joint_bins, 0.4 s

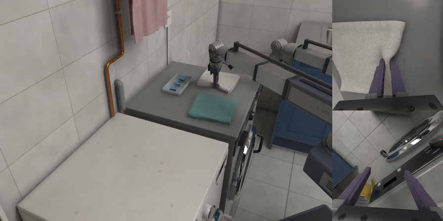R joints -16 100 130 0 -90 16, 656 3 864, 0 0 -100, 0 100 0, 80. L joints 11 137 164 12 -82 34, 782 258 871, 18 -17 -97, -69 68 -25, 11. Torso joints 613. Camera -420 965 1633, 78 -27 -56, -34 -94 -1

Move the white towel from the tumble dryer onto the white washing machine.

128 128 128 128 128 128 255 132 124 123 142 137 122 18 128
